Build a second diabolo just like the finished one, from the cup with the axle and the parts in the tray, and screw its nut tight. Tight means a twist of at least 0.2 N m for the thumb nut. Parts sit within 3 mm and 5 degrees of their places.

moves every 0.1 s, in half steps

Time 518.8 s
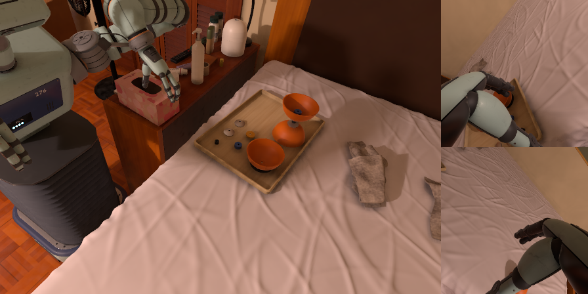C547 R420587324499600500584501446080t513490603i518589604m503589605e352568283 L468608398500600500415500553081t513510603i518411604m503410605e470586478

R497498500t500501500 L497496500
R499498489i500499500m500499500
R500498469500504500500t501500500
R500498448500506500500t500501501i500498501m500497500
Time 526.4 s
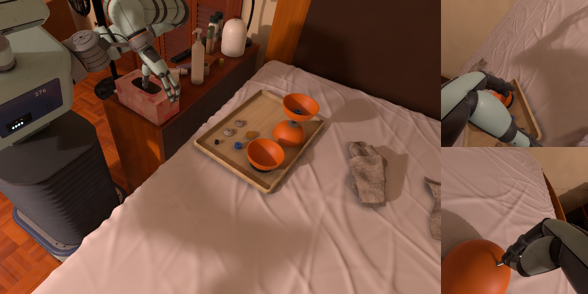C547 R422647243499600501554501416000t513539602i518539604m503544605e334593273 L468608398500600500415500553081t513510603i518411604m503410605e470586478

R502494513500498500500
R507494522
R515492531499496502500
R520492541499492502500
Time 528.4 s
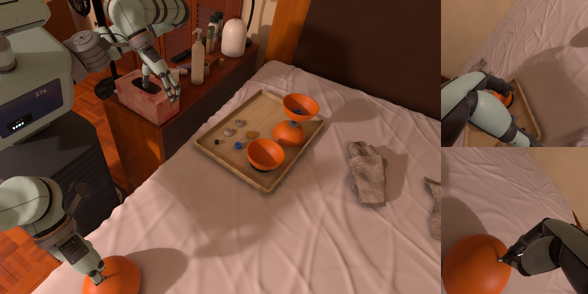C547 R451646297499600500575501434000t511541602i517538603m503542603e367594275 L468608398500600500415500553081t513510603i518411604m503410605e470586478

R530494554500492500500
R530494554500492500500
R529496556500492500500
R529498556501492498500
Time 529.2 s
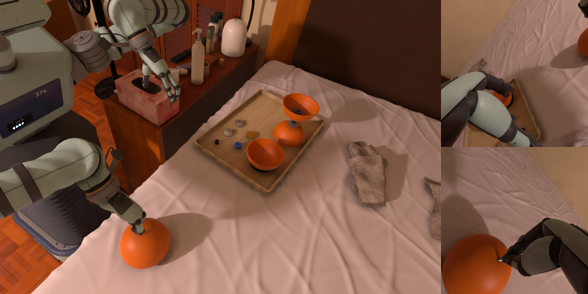C547 R466646321499600500583501444000t511541602i517538603m504542603e388594286 L468608398500600500415500553081t513510603i518411604m503410605e470586478

R527494555501492498500
R527494555501492498500
R527496555500492500500
R529498556498494499500
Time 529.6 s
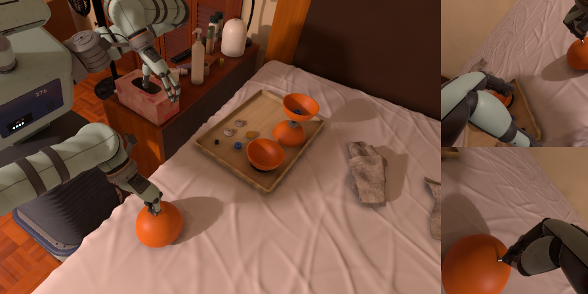C547 R472646334498600500586502449000t511541602i517538603m504542603e397593293 L468608398500600500415500553081t513510603i518411604m503410605e470586478

R527500549500494497500
R522502542
R515504531501498498500
R510502522501498498500
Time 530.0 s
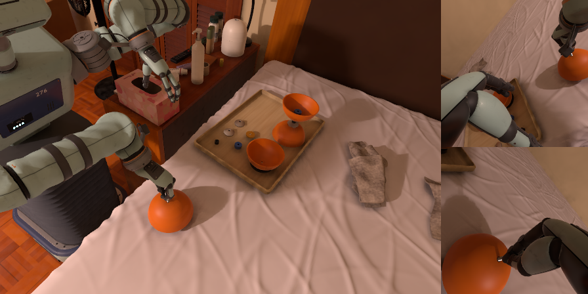C547 R478647343499600500588501452000t511541602i517538603m504542603e404594300 L468608398500600500415500553081t513510603i518411604m503410605e470586478

R504500511
hold
hold
hold
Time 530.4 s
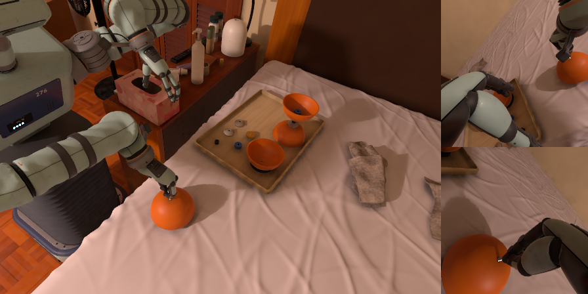C547 R479648345499600500588501452000t511541602i517538603m504542603e405595301 L468608398500600500415500553081t513510603i518411604m503410605e470586478

hold
hold
R497496497
hold
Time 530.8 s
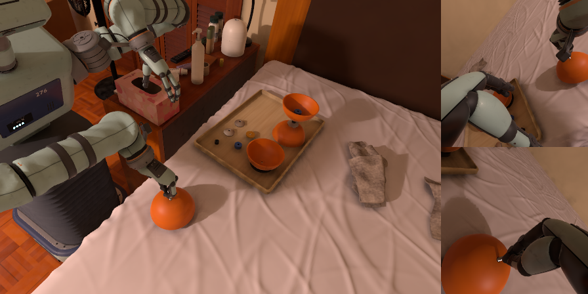C547 R479648345499600500588501452000t511541602i517538603m504542603e405595301 L468608398500600500415500553081t513510603i518411604m503410605e470586478

R496496499
hold
hold
R498498499
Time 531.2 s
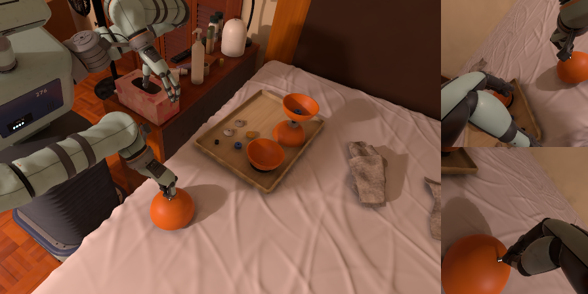C547 R479648345499600500588501452000t511541602i517538603m504542603e405595301 L468608398500600500415500553081t513510603i518411604m503410605e470586478

R498502499
R497506500e504516501
R497508500
R496508499
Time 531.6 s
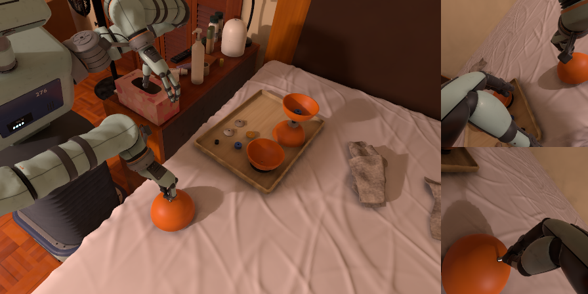C547 R479650345499600500588501452000t511541602i517538603m504542603e405597301 L468608398500600500415500553081t513510603i518411604m503410605e470586478

R496504499
hold
R497500500499500502500
hold
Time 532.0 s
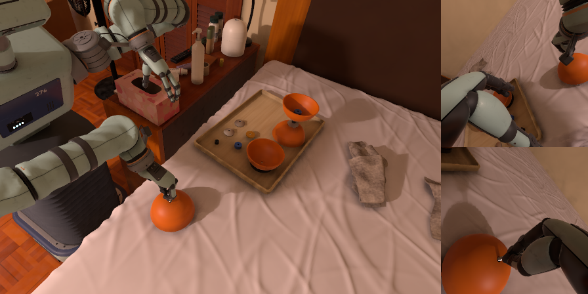C547 R479650345499600500588501452000t511541602i517538603m504542603e405597301 L468608398500600500415500553081t513510603i518411604m503410605e470586478

hold
R497500497t504514493
Rt503505497i500498498m500502500
Rt502487502i501514502m500510501
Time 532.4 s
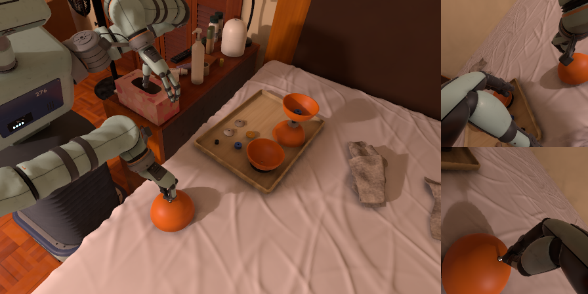C547 R479651345499600500588501452000t511541602i517538603m504542603e405597301 L468608398500600500415500553081t513510603i518411604m503410605e470586478

Rt502474503i501524503m500521502
Rt502473503i501527502m500518502
Ri500524500m500515501
Ri500517498m500513500
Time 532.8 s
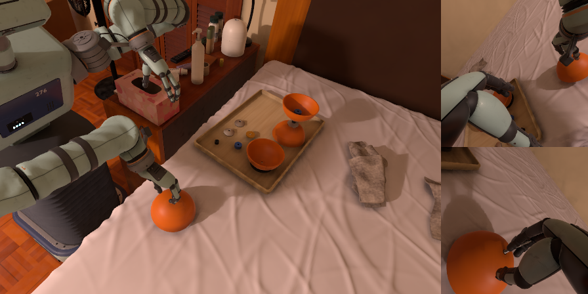C547 R478651345499600500588501452032t513517604i518562605m503562605e405597301 L468608398500600500415500553081t513510603i518411604m503410605e470586478

Ri500513498m500510500
Ri499510499
Ri499504500m501502500
Ri499500501
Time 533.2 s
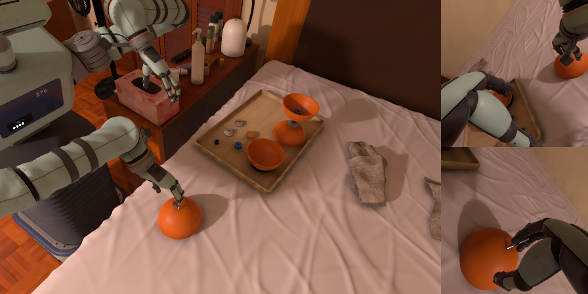C547 R479651344498600500588501452047t513513604i518574604m503572605e405597301 L468608398500600500415500553081t513510603i518411604m503410605e470586478

Ri499497501m501498500
Ri499495501m501497500
Ri500494501m501496500
Ri500495501m501496500
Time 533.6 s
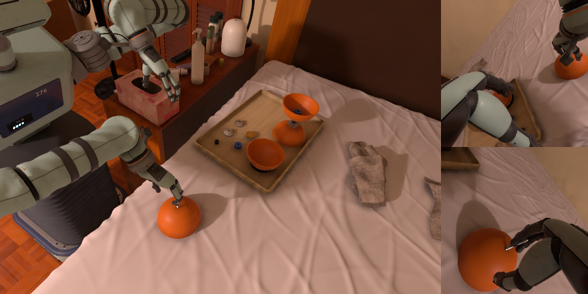C547 R479651345498600500588501452045t513513604i518571605m504570605e405597301 L468608398500600500415500553081t513510603i518411604m503410605e470586478

Ri500495500m500496500
hold
Ri499497500m500498500
Rm500498500
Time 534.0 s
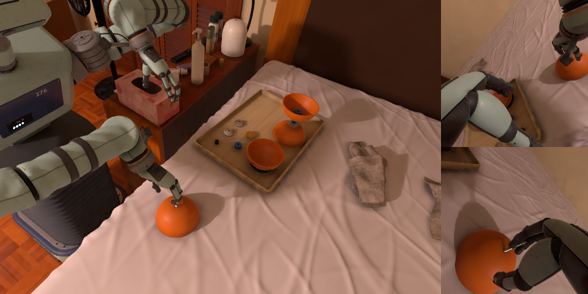C547 R479651345499600500588501452040t513513604i518565605m504565605e405597301 L468608398500600500415500553081t513510603i518411604m503410605e470586478

hold
R497494500
R497492500
R498490499m500500499
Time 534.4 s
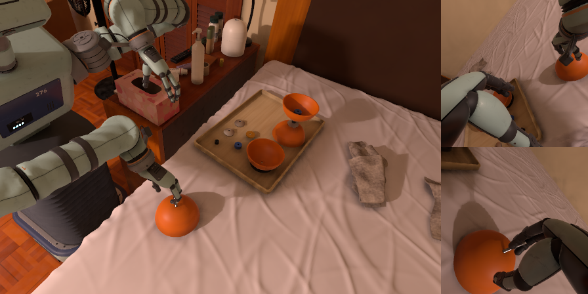C547 R479651345498600500588501452038t513513604i517564606m503564605e405597301 L468608398500600500415500553081t513510603i518411604m503410605e470586478

R497486497m500501499
R496486499i500501499
R497490500m501501500
hold
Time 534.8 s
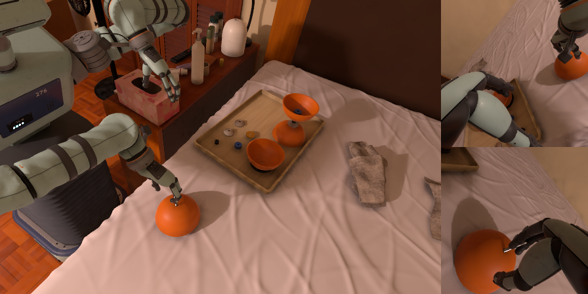C547 R479649344499600500588501452039t513513604i517565605m503565605e405596301 L468608398500600500415500553081t513510603i518411604m503410605e470586478

hold
Rm500501500
Ri500501501m500501501
hold
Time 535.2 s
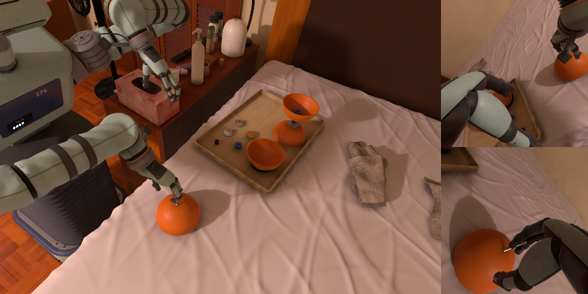C547 R479649344498600500588501452039t513513604i518565605m504566605e405596301 L468608398500600500415500553081t513510603i518411604m503410605e470586478

hold
hold
Rm500499500
hold
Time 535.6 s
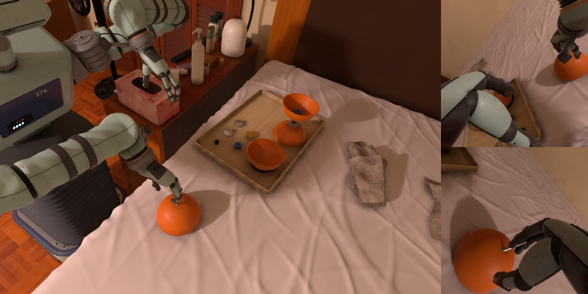C547 R479649344499600500588501452040t513513604i518566606m504566606e405596301 L468608398500600500415500553081t513510603i518411604m503410605e470586478

hold
Rm500499499
Ri500499500
hold
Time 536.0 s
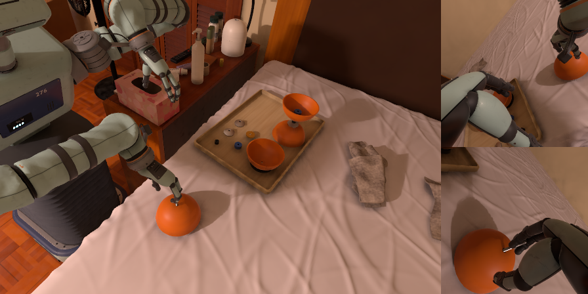C547 R479649344498600500588501452039t513513604i518566606m503565605e405596301 L468608398500600500415500553081t513510603i518411604m503410605e470586478

hold
hold
hold
Rm501501500
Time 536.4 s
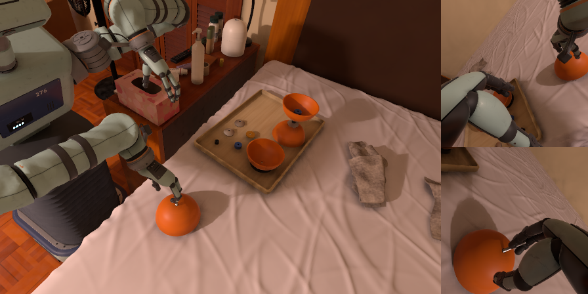C547 R479649344499600500588501452039t513513604i518565606m503565605e405596301 L468608398500600500415500553081t513510603i518411604m503410605e470586478

hold
Ri500500499
hold
hold
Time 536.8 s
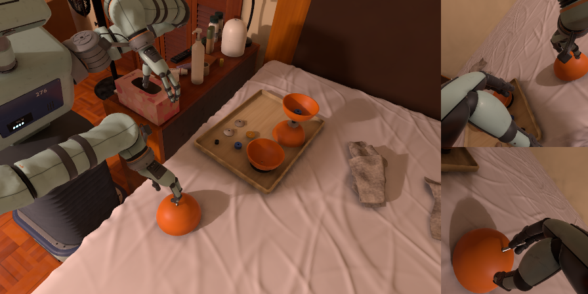C547 R479649344498600500588501452039t513513604i518565605m504566605e405596301 L468608398500600500415500553081t513510603i518411604m503410605e470586478

hold
hold
Ri499501500m499500500
Ri499501501m499500501 Lm500503500
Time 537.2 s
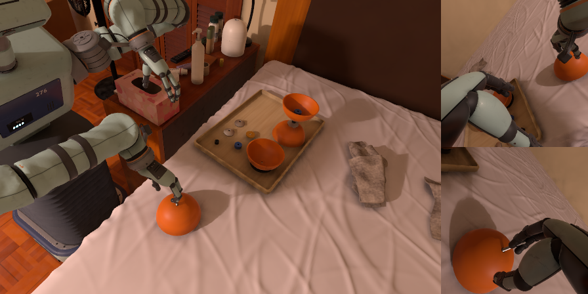C547 R479649344498600500588501452039t513513604i518565605m504566605e405596301 L468608398500600500415500553081t513510603i518411604m503410605e470586478

Li498500500m500520498
Li496500500m500543484
Li495500500m501548463
Lm502532462
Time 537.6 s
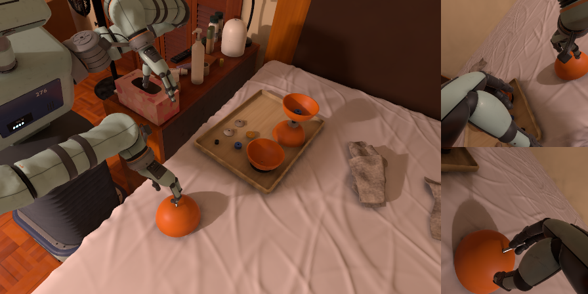C547 R479649344498600500588501452040t513513604i517566606m503566606e405596301 L468608398500600500415500553067t513510603i514411604m503450591e470586478

Lm502513474
Rm501499499
Ri500499499 Lm500501495
hold
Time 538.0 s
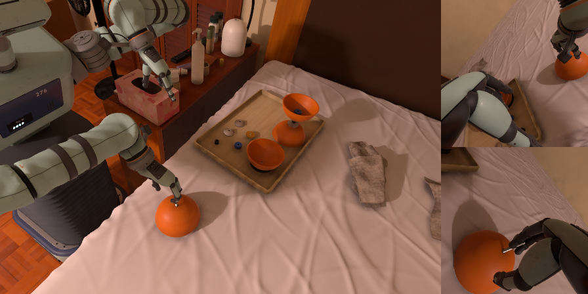C547 R479649344498600500588501452040t513513604i517566606m503565606e405596301 L468608398500600500415500553060t513510603i513413604m505463565e470586478

hold
hold
hold
Ri500500501
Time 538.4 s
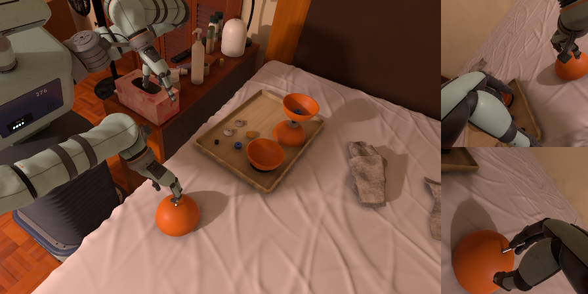C547 R479649344499600500588501452039t513513604i518565605m504565605e405596301 L468608398500600500415500553060t513510603i513413604m505463562e470586478

Rm500501500
hold
hold
hold
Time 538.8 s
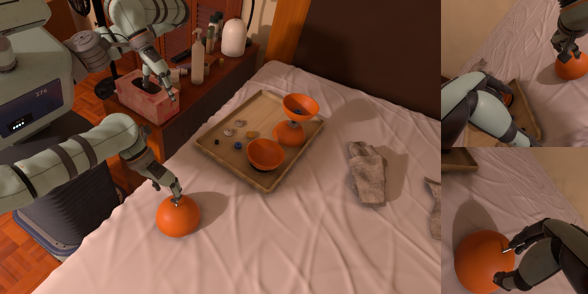C547 R479649344498600500588501452039t513513604i518565606m503566605e405596301 L468608398500600500415500553060t513510603i513413604m505463562e470586478

hold
Ri500501500
hold
Rm501500500
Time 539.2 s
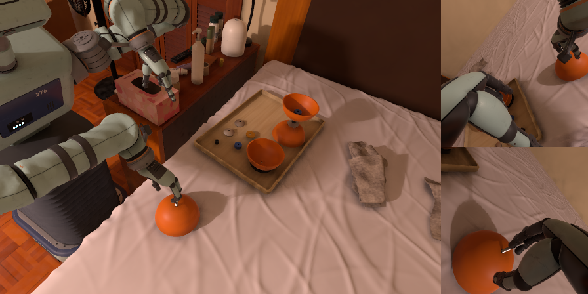C547 R479649344498600500588501452040t513513604i518565606m503566605e405596301 L468608398500600500415500553060t513510603i513413604m505463562e470586478

hold
R496498499i500500499
R496500499m500499500
R497502500
